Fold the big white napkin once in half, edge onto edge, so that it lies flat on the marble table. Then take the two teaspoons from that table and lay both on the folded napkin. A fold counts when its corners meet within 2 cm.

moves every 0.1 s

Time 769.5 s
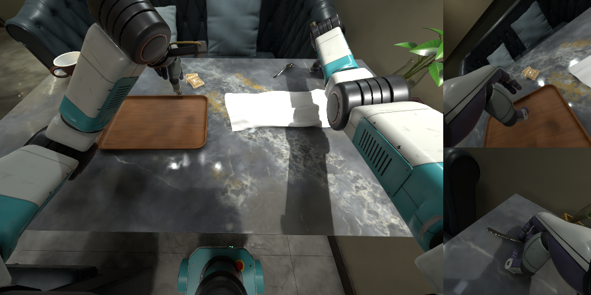C558 R611593403502595530599495509011t517526604i518569605m506536587r492531578l482532571e573550304 L473564341498599514515514402040t515480622i524425623m506425623r491469578l482467571e417570287

R500499497493494499500
R500500497495496499500 L500499500
Rm500500499
R500500500
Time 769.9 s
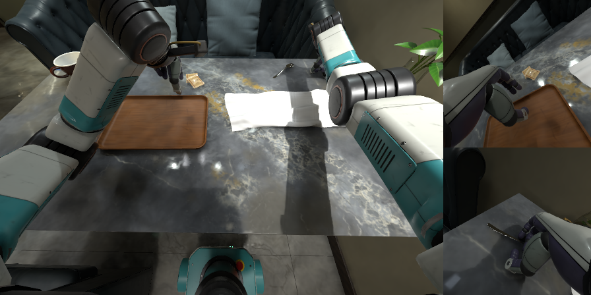C558 R611593402502597523599495515011t517526604i518569605m506536587r492531578l482532571e573548305 L473564341498599514515514402040t515480622i524425623m506425623r491469578l482467571e417570287

hold
hold
R500500499499499507500t500501501i500499500
R501499499498497512500t500504501i500496500
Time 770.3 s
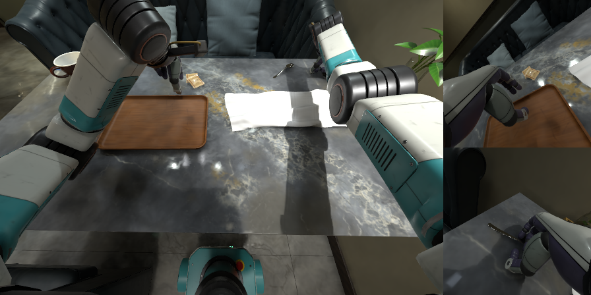C558 R611594402497597522599499515011t517527604i518569605m506536586r492531578l482532571e573546305 L473564341498599514515514402040t515480622i524425623m506425623r491469578l482467571e417570287

R501499499499498509500i500495500
Rt500504500i501495500
Ri501495499
Ri501495499
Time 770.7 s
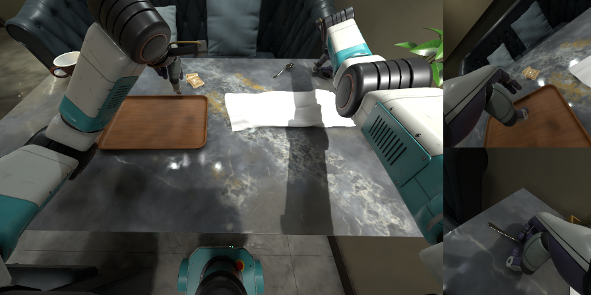C558 R611594402489597521598507517003t517531604i518563605m506536586r492531578l482532571e574544306 L473564341498599514515514402040t515480622i524425623m506425623r491469578l482467571e417570287

Rt500502500i500495499
Rt500503500i500495499
Rt500504500i501496499
Rt500504500i501496499
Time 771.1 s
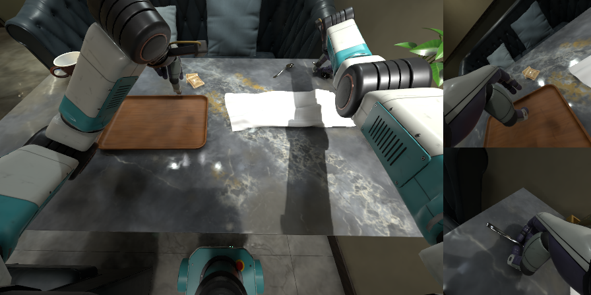C558 R611594402489597521598507517000t517534604i519557603m506536586r492531578l482532571e574544306 L473564341498599514515514402040t515480622i524425623m506425623r491469578l482467571e417570287

Rt500504500i501496499
Rt500504499
Rt500500498i500499499
Rt501502497i500497498m500499497r500499497l501500497
